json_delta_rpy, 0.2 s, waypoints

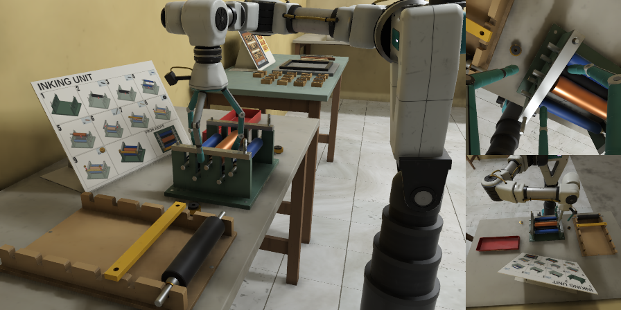R 459 4 124, 0 0 -100, -7 -100 0, 97, tips 0 -55 199, 47 27 199, -47 27 200. Camera 179 836 457, 24 -90 -37, -97 -26 0

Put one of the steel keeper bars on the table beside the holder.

{"arm": {"position": {"x": 1.1, "y": -1.0, "z": -1.8}, "rotation": {"roll": 0.0, "pitch": 0.0, "yaw": -0.9}, "thumb": {"thumb_x": 0.0, "thumb_y": 0.4, "thumb_z": -0.2}, "index": {"index_x": 0.3, "index_y": 0.2, "index_z": 0.0}, "middle": {"middle_x": -0.3, "middle_y": 0.2, "middle_z": 0.0}}}
